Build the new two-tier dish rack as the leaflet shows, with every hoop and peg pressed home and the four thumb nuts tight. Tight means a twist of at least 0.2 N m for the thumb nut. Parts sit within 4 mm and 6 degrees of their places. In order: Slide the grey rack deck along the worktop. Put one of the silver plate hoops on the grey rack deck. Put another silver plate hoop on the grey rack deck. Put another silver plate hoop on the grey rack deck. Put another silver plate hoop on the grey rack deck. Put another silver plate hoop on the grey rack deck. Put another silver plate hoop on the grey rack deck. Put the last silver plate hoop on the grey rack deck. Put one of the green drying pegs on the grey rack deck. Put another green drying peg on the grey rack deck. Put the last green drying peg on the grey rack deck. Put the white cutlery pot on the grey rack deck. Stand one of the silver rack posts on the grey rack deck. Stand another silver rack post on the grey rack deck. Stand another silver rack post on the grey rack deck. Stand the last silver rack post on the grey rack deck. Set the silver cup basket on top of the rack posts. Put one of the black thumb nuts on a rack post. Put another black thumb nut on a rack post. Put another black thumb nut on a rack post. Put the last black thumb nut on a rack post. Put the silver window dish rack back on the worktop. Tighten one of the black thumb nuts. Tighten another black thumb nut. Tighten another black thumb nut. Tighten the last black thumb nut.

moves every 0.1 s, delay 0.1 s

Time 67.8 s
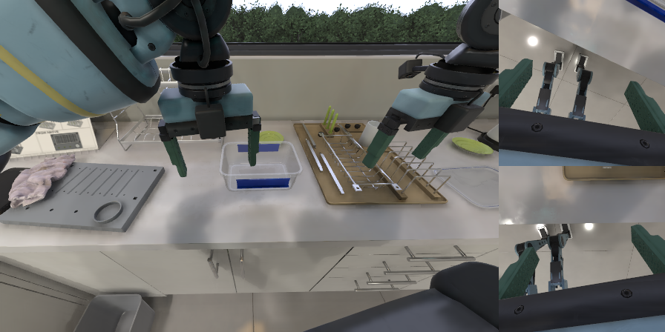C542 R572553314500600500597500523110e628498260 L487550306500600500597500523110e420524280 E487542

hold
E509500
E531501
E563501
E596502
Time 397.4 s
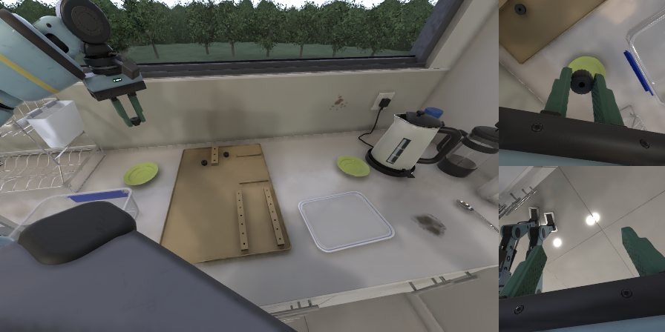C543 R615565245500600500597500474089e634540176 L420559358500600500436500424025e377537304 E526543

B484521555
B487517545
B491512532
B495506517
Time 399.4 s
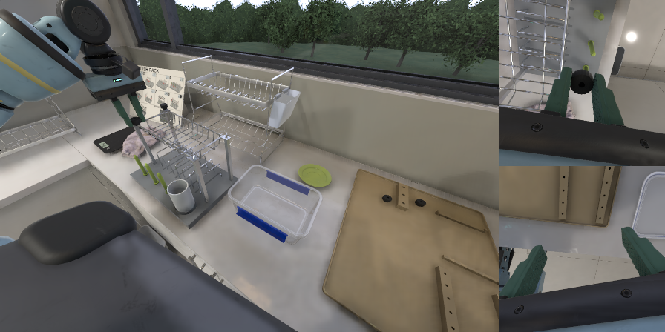C543 R615564245500600500597500474089e635540176 L421559358500600500435500424025e378537304 E527543

hold
hold
hold
hold
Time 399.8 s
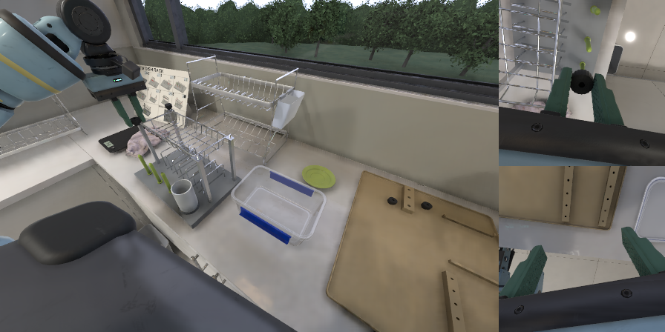C543 R615565245500600500597500474089e634540177 L420559358500600500436500424025e377537304 E526543

hold
hold
hold
hold
hold
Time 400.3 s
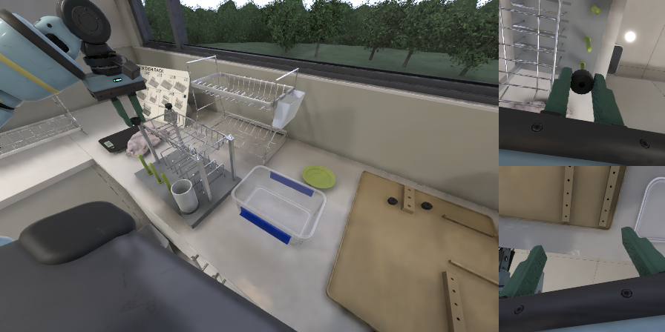C543 R615565245500600500597500474089e634540176 L420559358500600500436500424025e377537304 E526543

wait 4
L494499509
L487498520500501500500
L481496530500502500500
L476495537
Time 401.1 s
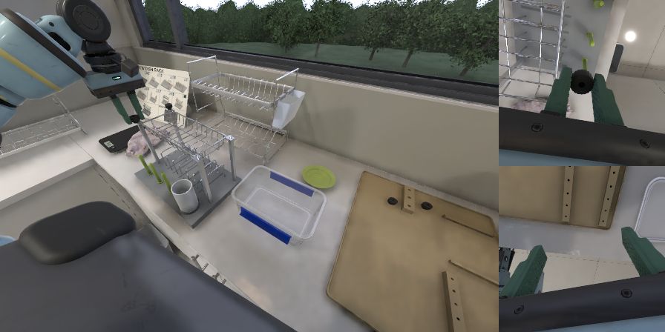C543 R615565245500600500597500474089e634540176 L418558362500600500435500424025e378537305 E526543

L475495539501502500500e518489515
L476496538501502501500
L481497531501501501500
L487499521
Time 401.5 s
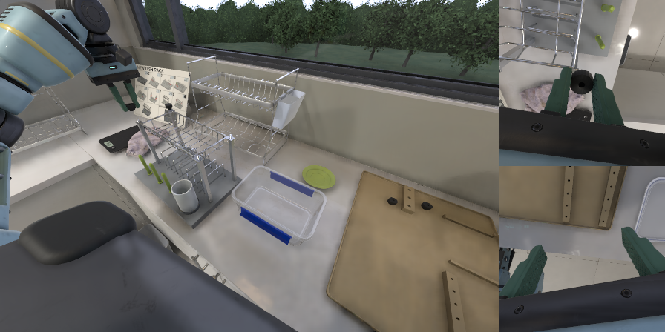C543 R615565245500600500597500474089e634540176 L407556379501600500433500426025e386533312 E526543

L493499511
hold
hold
hold
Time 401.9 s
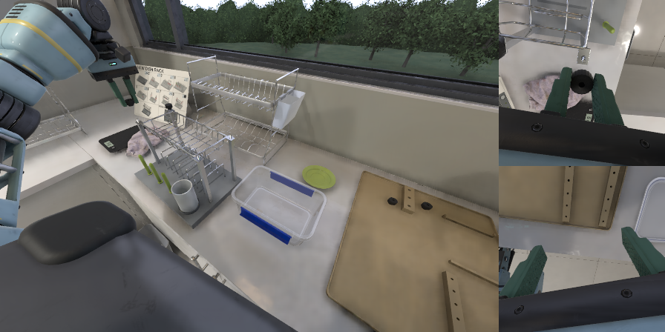C543 R615565245500600500597500474089e634540176 L404556385500600500433500426025e391531315 E526543

L500509500500501500500
L500518499
L499521498
L499520499
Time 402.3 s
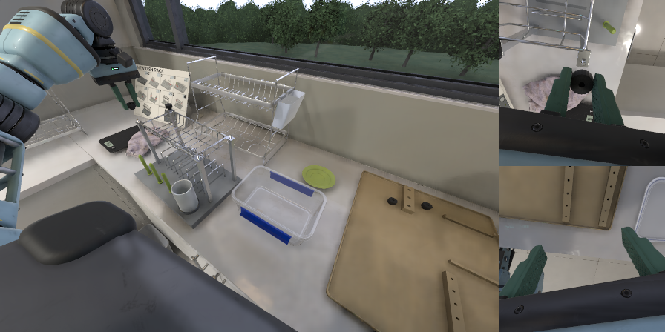C543 R615565245500600500597500474089e634540176 L404560385500600500432500427025e389533314 E526543

L500516499
L500512499
L499510500
L499508500
